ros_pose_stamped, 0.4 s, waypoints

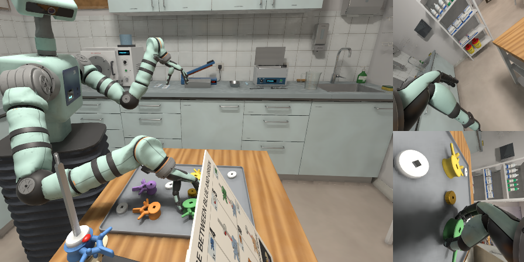R 494 -477 871, 12 -49 -87, 97 23 0, 43, tips 13 11 104, 18 67 105, 3 67 105. L 535 167 1108, 0 0 -100, -100 0 0, 81, tips 13 10 103, 18 -89 104, 3 -90 105. Base. Camera 417 -988 1305, 17 91 -37, 98 -19 -1
right_pose: {position: {x: 0.4940, y: -0.4767, z: 0.8713}, orientation: {x: 0.598, y: 0.758, z: -0.161, w: 0.204}}
right_gripper: {position: 0.0431}
right_thumb: {thumb_x: 0.0131, thumb_y: 0.0109, thumb_z: 0.1043}
right_index: {index_x: 0.0180, index_y: 0.0666, index_z: 0.1050}
right_middle: {middle_x: 0.0034, middle_y: 0.0666, middle_z: 0.1051}
left_pose: {position: {x: 0.5352, y: 0.1665, z: 1.1085}, orientation: {x: -0.707, y: 0.707, z: 0.002, w: 0.000}}
left_gripper: {position: 0.0806}
left_thumb: {thumb_x: 0.0128, thumb_y: 0.0103, thumb_z: 0.1033}
left_index: {index_x: 0.0178, index_y: -0.0890, index_z: 0.1043}
left_middle: {middle_x: 0.0034, middle_y: -0.0895, middle_z: 0.1052}
base: {forward: 0.0000, left: 0.0000, turn_left: 0.000}

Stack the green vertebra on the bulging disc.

right_pose: {position: {x: 0.4944, y: -0.4769, z: 0.8833}, orientation: {x: 0.598, y: 0.758, z: -0.161, w: 0.204}}
right_gripper: {position: 0.0281}
right_thumb: {thumb_x: 0.0139, thumb_y: 0.0242, thumb_z: 0.1025}
right_index: {index_x: 0.0170, index_y: 0.0568, index_z: 0.1039}
right_middle: {middle_x: 0.0035, middle_y: 0.0608, middle_z: 0.1041}
base: {forward: 0.0001, left: 0.0001, turn_left: 0.000}
